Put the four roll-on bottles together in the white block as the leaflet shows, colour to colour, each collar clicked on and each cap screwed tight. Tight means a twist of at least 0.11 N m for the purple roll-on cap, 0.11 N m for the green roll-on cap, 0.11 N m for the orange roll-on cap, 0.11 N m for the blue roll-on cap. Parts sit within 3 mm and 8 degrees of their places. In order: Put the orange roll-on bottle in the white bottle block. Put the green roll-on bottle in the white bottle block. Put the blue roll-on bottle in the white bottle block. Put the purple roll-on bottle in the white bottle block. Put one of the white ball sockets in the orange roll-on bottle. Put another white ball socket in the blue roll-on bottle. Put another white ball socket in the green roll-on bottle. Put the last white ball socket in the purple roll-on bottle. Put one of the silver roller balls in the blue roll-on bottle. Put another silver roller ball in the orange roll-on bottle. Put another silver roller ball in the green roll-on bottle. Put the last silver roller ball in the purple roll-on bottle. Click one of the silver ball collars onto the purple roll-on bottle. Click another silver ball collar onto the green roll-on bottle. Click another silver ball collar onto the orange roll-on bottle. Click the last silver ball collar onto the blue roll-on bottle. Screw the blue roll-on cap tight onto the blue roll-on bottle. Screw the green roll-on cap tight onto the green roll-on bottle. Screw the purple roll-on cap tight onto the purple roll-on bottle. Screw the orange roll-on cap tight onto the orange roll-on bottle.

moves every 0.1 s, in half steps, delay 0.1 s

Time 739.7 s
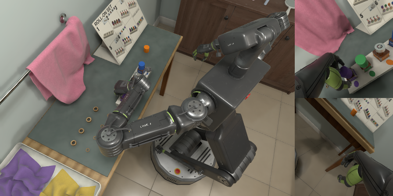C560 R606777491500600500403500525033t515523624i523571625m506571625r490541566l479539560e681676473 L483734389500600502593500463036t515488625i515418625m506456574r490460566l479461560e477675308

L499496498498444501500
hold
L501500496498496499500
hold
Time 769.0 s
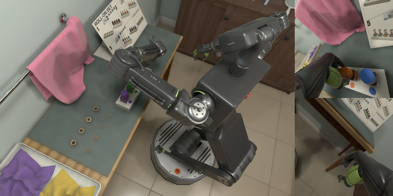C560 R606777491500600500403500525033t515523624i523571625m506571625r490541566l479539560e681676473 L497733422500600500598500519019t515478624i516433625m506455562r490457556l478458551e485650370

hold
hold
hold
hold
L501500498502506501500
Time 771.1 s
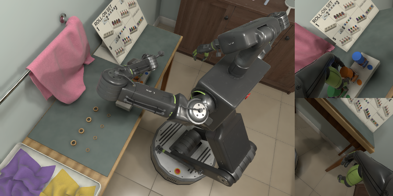C560 R606777491500600500403500525033t515523624i523571625m506571625r490541566l479539560e681676473 L497733422500600500568500427019t516478624i516433625m506455562r490457556l478458551e477650346

L501500498501538498500
L501500498500538500500
L501500498500538500500
L501500498501536498500
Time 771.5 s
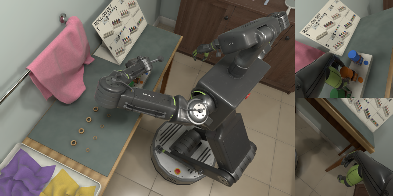C560 R606777491500600500403500525033t515523624i523571625m506571625r490541566l479539560e681676473 L497733422500600499545500411019t516478624i516433625m506455562r490457556l478458551e476650339

L501500496501536498500
L501500496500538500500
L501500496500538500500
L502498499500538500500
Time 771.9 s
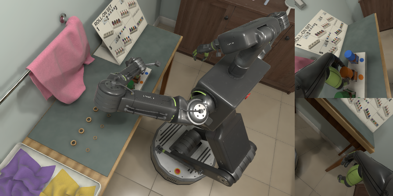C560 R606777491500600500403500525033t515523624i523571625m506571625r490541566l479539560e681676473 L497733422500600499518499402019t516478624i516433625m506455562r490457556l478458551e477648335

L501500498500538500500
L501500498500538500500
L501500498500538500500
L501500498500538500500
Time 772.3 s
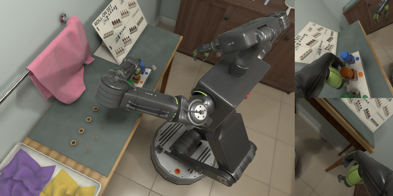C560 R606777491500600500403500525033t515523624i523571625m506571625r490541566l479539560e681676473 L497733422500600499490499401019t515478624i516433625m506455562r490457556l478458551e479643337

L499500496500538500500
L499500496500540500500
L501500496500540500500
L501502496500540500500
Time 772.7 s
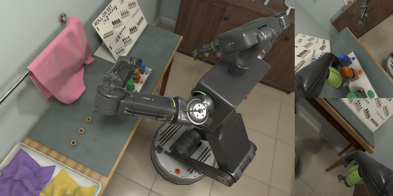C560 R606777491500600500403500525033t515523624i523571625m506571625r490541566l479539560e681676473 L497733422500600500462499407019t516478624i516433625m506455562r490457556l478458551e475653334

L501500496500538500500
L501500496500538500500
L501502496500538500500
L501502496500540500500
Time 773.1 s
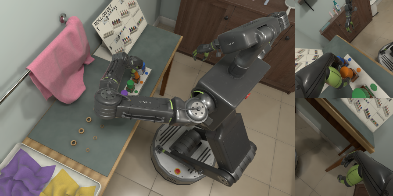C560 R606777491500600500403500525033t515523624i523571625m506571625r490541566l479539560e681676473 L497733422500600500437499422019t516478624i516433625m506455562r490457556l478458551e474661334

L501500496500540500500
L501500496500538500500
L501500496500538500500
L499502496500538500500
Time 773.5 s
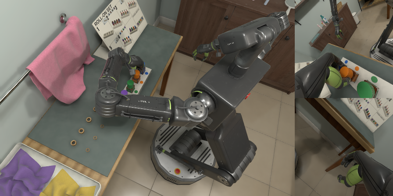C560 R606777491500600500403500525033t515523624i523571625m506571625r490541566l479539560e681676473 L498733422500600500418500443019t516478624i516433625m506455562r490457556l478458551e473666339

L499502498500538500500
L501500496500538500500
L501500496500538500500
L499500496499538502500
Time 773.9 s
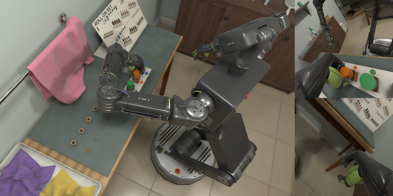C560 R606777491500600500403500525033t515523624i523571625m506571625r490541566l479539560e681676473 L498733422500600500405500469019t516478624i516433625m506455562r490457556l478458551e473669345

L499500496499538502500
L501500496500538500500
L501502498500538500500
L499500498499538502500
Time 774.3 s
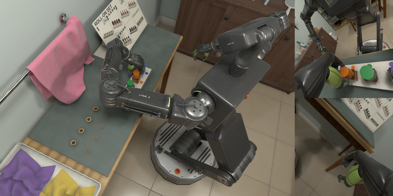C560 R606777491500600500403500525033t515523624i523571625m506571625r490541566l479539560e681676473 L498733422500600500400500497019t516478624i516433625m506455562r490457556l478458551e475671352

L499500496499538502500
L501500496500538500500
L501500496500538500500
L499500496499538502500
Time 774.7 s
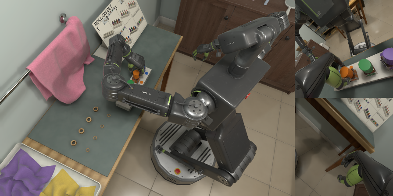C560 R606777491500600500403500525033t515523624i523571625m506571625r490541566l479539560e681676473 L498733422500600500403500526019t516478624i516433625m506455562r490457556l478458551e476672359

L499500498499538502500
L501500498500538500500
L499500498500536500500
L499500496499536502500
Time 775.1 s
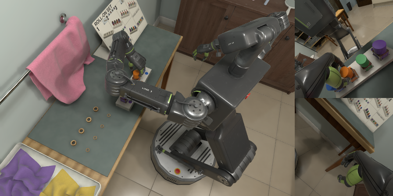C560 R606777491500600500403500525033t515523624i523571625m506571625r490541566l479539560e681676473 L498733422500600500415500552019t516478624i516433625m506455562r490457556l478458551e479673365

L499500496499538502500
L499500498500538500500
L499500498500538500500
L499500498500538500500
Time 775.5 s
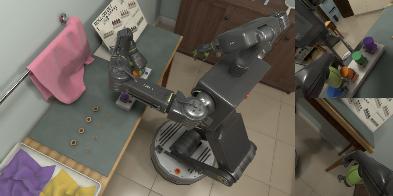C560 R606777491500600500403500525033t515523624i523571625m506571625r490541566l479539560e681676473 L498733422500600500433500574019t516478624i516433625m506455562r490457556l478458551e481673370

L501500498500538500500
L501500496499530502500
L499500496499516502500
L499500498
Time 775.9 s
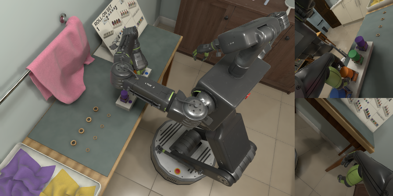C560 R606777491500600500403500525033t515523624i523571625m506571625r490541566l479539560e681676473 L498733421500600500454500589019t516478624i516433625m506455562r490457556l478458551e483673374

hold
hold
hold
hold
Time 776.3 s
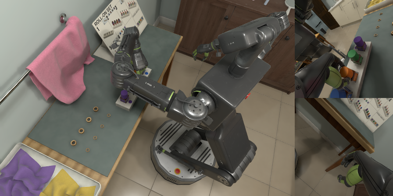C560 R606777491500600500403500525033t515523624i523571625m506571625r490541566l479539560e681676473 L498733421500600500456500590019t516478624i516433625m506455562r490457556l478458551e483673374

L498498499t500492499i501508498e502490501
L496498499t500499500i500501500
Lt500502500i500498500
L499500498500494500500t500504500i500496500e502490501
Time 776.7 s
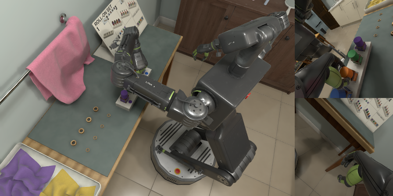C560 R606777491500600500403500525033t515523624i523571625m506571625r490541566l479539560e681676473 L497733422500600500456500590020t516478624i516433626m506455562r490457556l478458551e483671374

L501498498502464501500t500509500i500489500m500501502r500501502l500501501
L501496498502430501500t500511500i500485500m500501506r500502504l500501503e483498469
L499496498500414500500t500506500i500489500
L499498498500410500500i500496500m500500506r500501506l501501506
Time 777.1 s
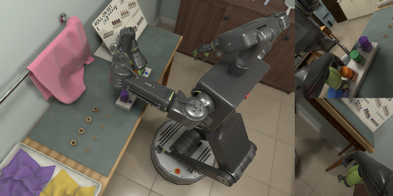C560 R606777491500600500403500525033t515523624i523571625m506571625r490541566l479539560e681676473 L497733422499600500434500575032t515486624i515422626m506456564r490458557l478459552e482670371

L501500496501410498500m500500506l501500504
L501496496502412499500m500500505l500500503
L501498496502412501500m500500504r500500502l500500502e477498422
L501498498502412501500r500500502
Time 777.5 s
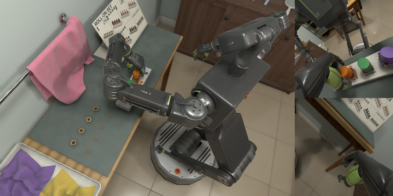C560 R606777491500600500403500525033t515523624i523571625m506571625r490541566l479539560e681676473 L497733422500600499402500518036t515488624i515418626m506457572r490459563l479460557e476673357

L500498500502410501500e487488424
L501498498502410501500r500500502
L499496496502412501500l500501501
L499496496502414499500e500470438
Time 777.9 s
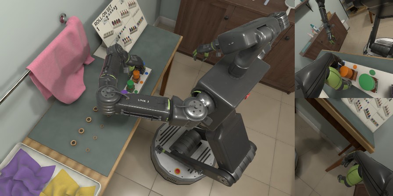C560 R606778491500600500403500525033t515523624i523571625m506571625r490541566l479539560e681676473 L497734422499600499412499452036t515488624i515418626m506456574r490459565l478460559e473670341

L501498498501420498500
L501498498500426500500l501500500
L501500498500432500500
L502496499502440501500e509450496
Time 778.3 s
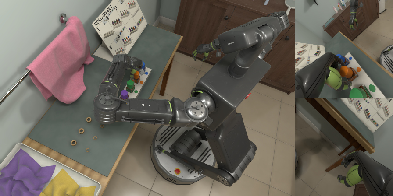C560 R606777491500600500403500524033t515523624i523571625m506571625r490541566l479539560e681676473 L497734422500600498455499411036t515488624i515418626m506456574r490459566l478461560e473663331

L503498497500444500500e511450507
L503498497500446500500
L501498498500442500500
L498498499500436500500
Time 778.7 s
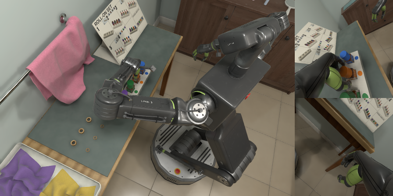C560 R606777491500600500403500525033t515523624i523571625m506571625r490541566l479539560e681676473 L497734421500600499496499400036t515488624i515418626m506456574r490459566l479461559e475654331

L498498499500428500500
L499498498501418502500e499510545
L499498498501412502500
L500498500500410500500e506500580
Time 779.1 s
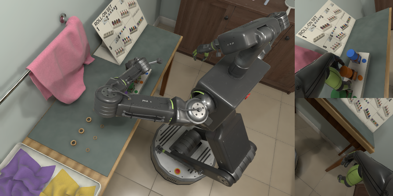C560 R606777491500600500403500525033t515523624i523571625m506571625r490541566l479539560e681676473 L497733421501600499547499412036t515488624i515418626m506456574r490459566l479461559e474657336

L500498500500410500500
L501498498499410502500e518502591
L501500496498410499500
L501500496498410499500e523510578
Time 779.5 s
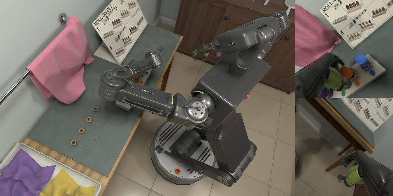C560 R606777491500600500403500525033t515523624i523571625m506571625r490541566l479539560e681676473 L497733422500600501592500460036t515488624i515418626m506456574r490459566l479461559e476658353

L501500496498426499500
L501498496498462499500
hold
hold
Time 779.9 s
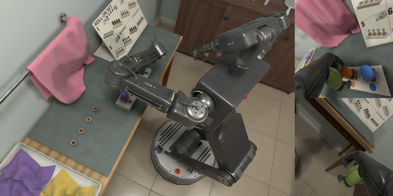C560 R606777491500600500403500525033t515523624i523571625m506571625r490541566l479539560e681676473 L497733422500600500600500509036t515488624i515418626m506456574r490459566l479461559e480660365

L501500498
Lt500495500i500504500
L500498500
Li500505500
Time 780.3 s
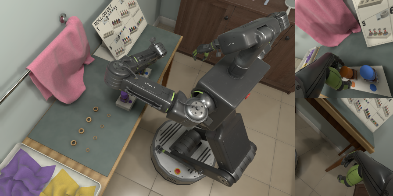C560 R606777491500600500403500525033t515523624i523571625m506571625r490541566l479539560e681676473 L497733421501600500600499509035t516488624i515419626m506456574r490459566l479461559e480660365

Lt499496500i499505500
Lt499496500i499506500
Li500506500
Lt500496500i500507500
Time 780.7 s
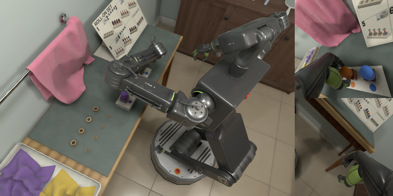C560 R606777491500600500403500525033t515523624i523571625m506571625r490541566l479539560e681676473 L497733422501600500600499509026t515482624i515425626m506456574r490459566l479461559e480660365

Lt500496500i500507500
Lt500496500i500507500
Lt500496500i500501499
Lt501498499i501506498
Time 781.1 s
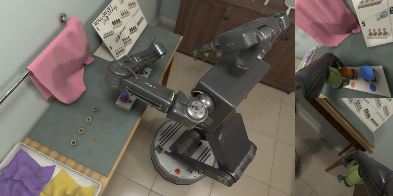C560 R606777491500600500403500525033t515523624i523571625m506571625r490541566l479539560e681676473 L497733422501600500600499509020t515478624i515431626m506456574r490459566l479461559e480660365

Lt501492498i502511497m500500498r500500498l500500499
Lt501487497i502517496m500500497r500500497l500500497
Lt501485497i502516496m500500497
Lm500500497r500500497
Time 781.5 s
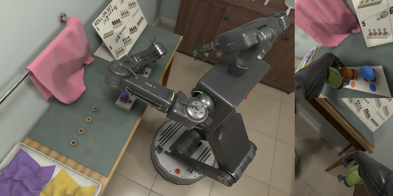C560 R606777491500600500403500525033t515523624i523571625m506571625r490541566l479539560e681676473 L497733422501600500600499509018t515478624i515433625m506456573r490459565l479461558e480660365

L501498496500508500500m500500497r500500497l501499498
L501500496500522500500m500500497l501499498
L501500496500534500500m500500497r500500497l501499498
L501500498500538500500m500500497l500500498
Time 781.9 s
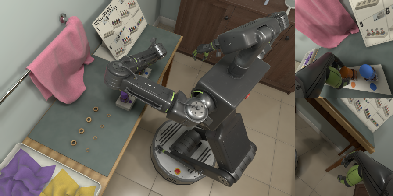C560 R606777491500600500403500525033t515523624i523571625m506571625r490541566l479539560e681676473 L497733422500600500600500502018t516478624i515433625m507456569r490459561l479460555e480660364

L501500498500538500500t500485497m500500497r500499497l500500498
L501500498502538501500
L501500498502540501500m500500497r500499497l500499498
L501500496500540500500
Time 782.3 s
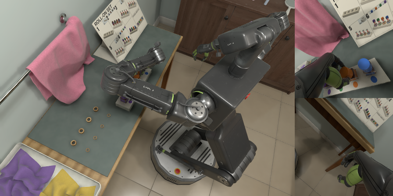C560 R606777491500600500403500525033t515523624i523571625m506571625r490541566l479539560e681676473 L497733422500600500596500473018t515478624i515433625m507456565r490459558l479460553e477659358

L501500496501538498500
L501500496501538498500m500499499r500499499l500499499
L501500496500538500500
L499500498500538500500
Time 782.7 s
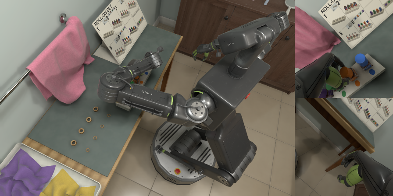C560 R606777491500600500403500525033t515523624i523571625m506571625r490541566l479539560e681676473 L497733422500600500584500446018t515477624i515433625m507456563r490458557l478459551e475659349

L499500498500538500500
L501500496500538500500
L501500496501538498500
L499500496501538498500
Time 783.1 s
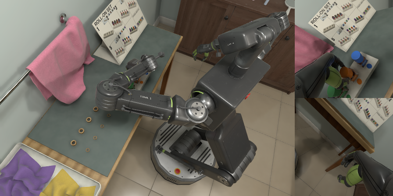C560 R606777491500600500403500525033t515523624i523571625m506571625r490541566l479539560e681676473 L497733422500600499566500424018t515477624i515433625m507455563r490458556l478458551e474660341

L499500498502538501500
L501500498502538501500
L501498496501538498500
L499500496501538498500
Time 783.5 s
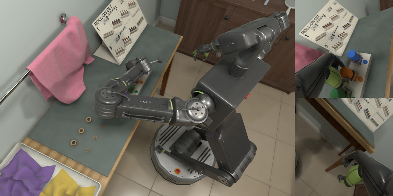C560 R606777491500600500403500525033t515523624i523571625m506571625r490541566l479539560e681676473 L497733422500600500541500409018t515477624i515433625m507455563r490458556l478458551e474661334

L499500498500538500500
L499500498500538500500
L499500498500538500500
L499500496500538500500
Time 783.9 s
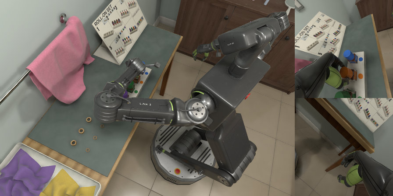C560 R606777491500600500403500525033t515523624i523571625m506571625r490541566l479539560e681676473 L497733422500600500514500401018t515477624i515433625m507455563r490458556l478458551e474659330

L499500496500538500500
L499498498500538500500
L499500498500540500500
L499500498500540500500
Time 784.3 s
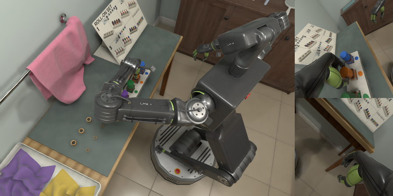C560 R606777491500600500403500525033t515523624i523571625m506571625r490541566l479539560e681676473 L497733422500600499485499401018t515477624i515433625m507455563r490458556l478458551e474658330

L499500496500538500500
L501500496500538500500
L501500496500540500500
L501500496500540500500
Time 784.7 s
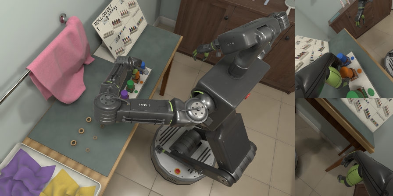C560 R606777491500600500403500525033t515523624i523571625m506571625r490541566l479539560e681676473 L497733422500600499458499409018t515477624i515433625m507455563r490458556l478458551e474662330

L499500498500540500500
L499500498500538500500
L501500498502538501500
L501500498502538501500
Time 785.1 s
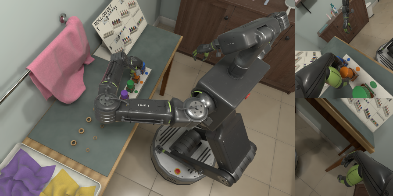C560 R606777491500600500403500525033t515523624i523571625m506571625r490541566l479539560e681676473 L497733422500600499433499425018t515477624i515433625m507455563r490458556l478458551e473668334

L499500498500540500500
L499500498500540500500
L499500498500538500500
L499500496500538500500
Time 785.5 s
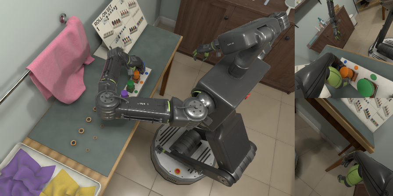C560 R606777491500600500403500525033t515523624i523571625m506571625r490541566l479539560e681676473 L497733422500600500414500448018t515477624i515433625m507455563r490458556l478458551e473671339

L501500496500538500500
L501502498500538500500
L499500498500538500500
L499500498499538502500
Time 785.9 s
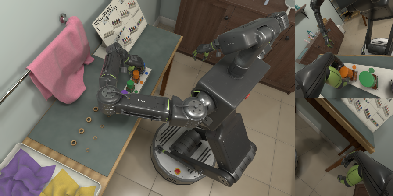C560 R606777491500600500403500525033t515523624i523571625m506571625r490541566l479539560e681676473 L497734422500600500403500475018t515477624i515433625m507455563r490458556l478458551e473674346

L499500498499538502500
L499500498500538500500
L499500498500538500500
L501500498500538500500
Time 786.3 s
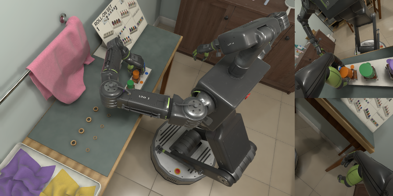C560 R606777491500600500403500525033t515523624i523571625m506571625r490541566l479539560e681676473 L497734422500600500400500503018t515477624i515433625m507455563r490458556l478458551e475675353

L501500498500538500500
L499500498499538502500
L499498498499538502500
L501500498500538500500
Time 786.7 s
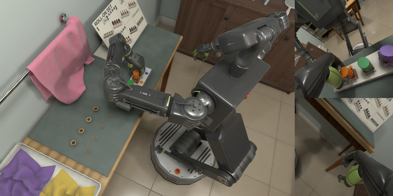C560 R606777491500600500403500525033t515523624i523571625m506571625r490541566l479539560e681676473 L497734422500600500405500532018t515477624i515433625m507455563r490458556l478458551e477676360

L501500498500538500500t502485496r500499499
L501500498500538500500
L499500498500538500500
L499498498500538500500
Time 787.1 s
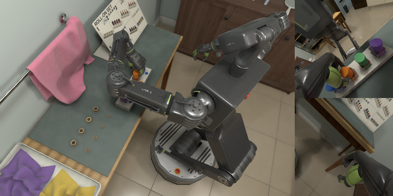C560 R606777491500600500403500525033t515523624i523571625m506571625r490541566l479539560e681676473 L497734422500600500418500558018t516477624i515433625m507455563r490457556l478458551e479676366

L501500498499538502500
L501500498499538502500
L501500496500538500500
L499500498500538500500
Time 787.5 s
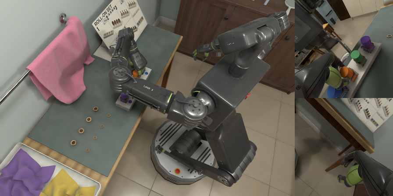C560 R606777491500600500403500525033t515523624i523571625m506571625r490541566l479539560e681676473 L497734422500600500438500578018t516477624i515433625m507455563r490457556l478458551e482676371

L499498498500532500500
Lt500486497
hold
hold
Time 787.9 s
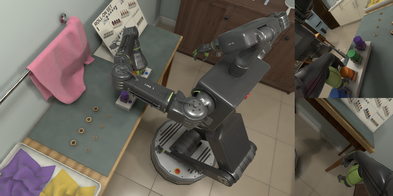C560 R606777491500600500403500525033t515523624i523571625m506571625r490541566l479539560e681676473 L497734422500600500456500590018t516477624i515433625m507455563r490457556l478458551e483676374

L501498498t500492498i501508498e502488507
L502498501t500499500i500501500
Lt500502500i500498500
L501500498502494501500t500504500i500496500
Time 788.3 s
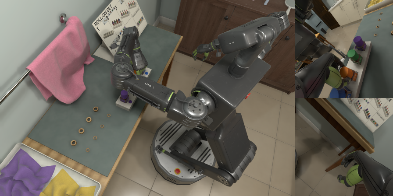C560 R606777491500600500403500524033t515523624i523571625m506571625r490541566l479539560e681676473 L497734422500600500456500590019t516478624i515432626m507455563r490457556l478458551e483674374

L501498496502464501500t500509500i500489500m500501502r500501502l500501501
L501498496500430500500t500511500i501486499m500501506r500502504l500502504e483504469
L499498498500414500500t499507500i500490499m500502507l501503504
L499500498500412500500i500496500m500501507r500501506l501501505
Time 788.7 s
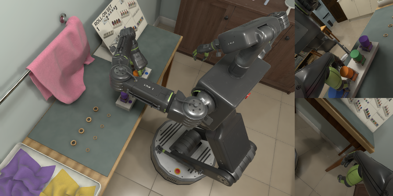C560 R606777491500600500403500525033t515523624i523571625m506571625r490541566l479539560e681676473 L498734422500600500434500575032t516485624i515422626m507456565r490458557l478459552e481675371

L501500496500410500500i500501500m500500506r500501505e473504435
L501496496500410500500t500499500r500500504l500500502
L499496496500410500500i500501500r500500502l500500502
L499496498502412501500r500500502e481494421
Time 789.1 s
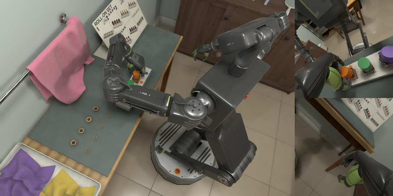C560 R606778491500600500403500525033t515523624i523571625m506571625r490541566l479539560e681676473 L497734422499600499402499517036t515488624i515419625m507457573r490460564l479460557e476676357

L499498498502412501500l500500502
L499498498502412501500
L499500496502412501500r500500501e494482426
L501498496502412501500
